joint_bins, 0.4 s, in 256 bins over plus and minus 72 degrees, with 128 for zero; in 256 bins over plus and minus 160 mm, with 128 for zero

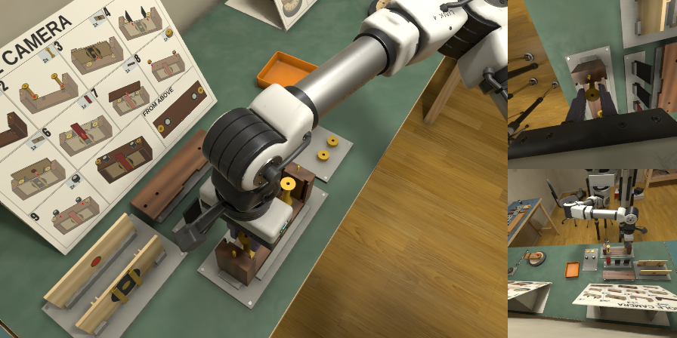R joints 17 107 -84 114 -73 89 -13, 568 291 92, 0 0 -100, 94 34 0, 24. Torso joints 555. Camera 381 416 636, 43 -31 -85, -58 -81 1

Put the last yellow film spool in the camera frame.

128 128 127 128 128 128 128 46 128
